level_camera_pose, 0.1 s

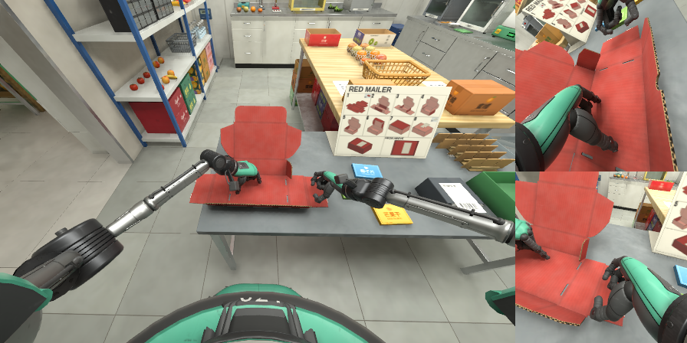R 201 535 352, -52 85 3, 4 -1 100, 22, tips 16 21 106, 17 71 107, 6 44 75, -10 40 66, -22 39 60. L -33 563 395, 1 100 1, -87 2 -50, 61, tips 15 6 125, 15 -94 127, 6 -45 63, -10 -43 56, -22 -42 51. Base. Head 1 47. Camera 579, 0 77 64, 100 0 0
R550634338448585503504499600022t500500500i500500500m500500500r500500500l500500500 L492641349501600501413502450061t500500500i500500500m500500500r500500500l500500500 B500500500 E500500

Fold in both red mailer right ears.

R552637329445583502504500600009t502509500i501492500 L491646348500600500413500450045t501476503i501516502l501500500
